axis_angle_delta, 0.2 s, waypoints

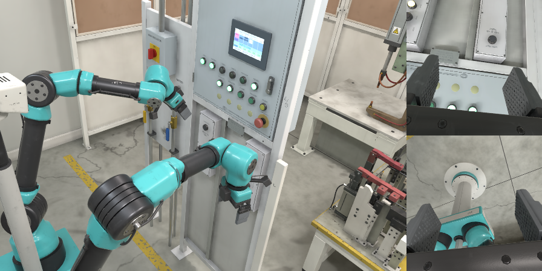R 511 -342 1209, 0 1 -100, -20 -98 -1, 94. L 634 113 1301, 56 -3 -83, 3 100 -1, 81. Camera -116 -870 2022, 56 62 -56, 77 -63 7

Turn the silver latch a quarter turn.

right position: -1.1 -1.9 -0.6; rotation: -0.26 0.09 -0.96 2.1
left position: 1.1 -2.3 1.2; rotation: -0.06 -0.99 -0.08 7.3; gripper: 7.8
